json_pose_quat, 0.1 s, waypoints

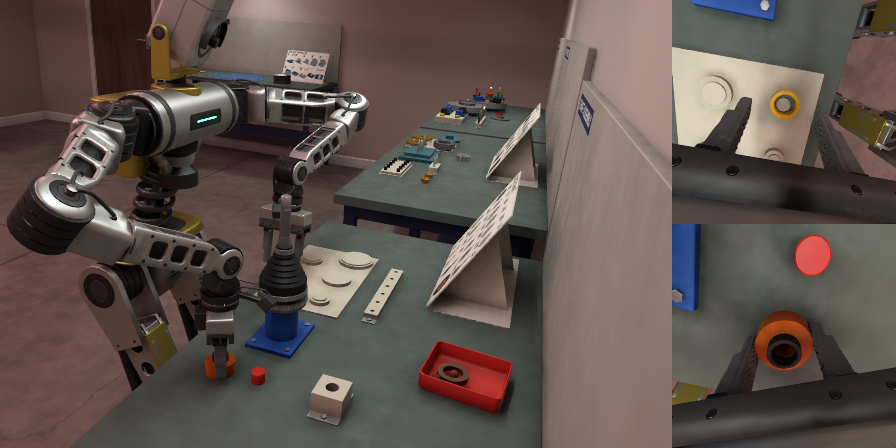R 296 -258 21, 0 0 -100, 50 -87 0, 53. L 273 54 96, -1 -14 -99, -100 6 0, 66. Base. Camera 745 -1009 632, -29 89 -35, 94 33 7
{"right": {"position": [0.296, -0.258, 0.021], "rotation": [0.001, 0.966, 0.259, -0.001], "gripper": 0.053}, "left": {"position": [0.273, 0.054, 0.096], "rotation": [0.050, 0.685, -0.726, 0.047], "gripper": 0.066}, "base": [0.000, 0.000, 0.000]}

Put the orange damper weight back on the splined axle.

{"right": {"position": [0.296, -0.258, 0.020], "rotation": [0.001, 0.966, 0.260, 0.000], "gripper": 0.043}, "left": {"position": [0.267, 0.062, 0.068], "rotation": [0.003, 0.704, -0.710, 0.004]}}
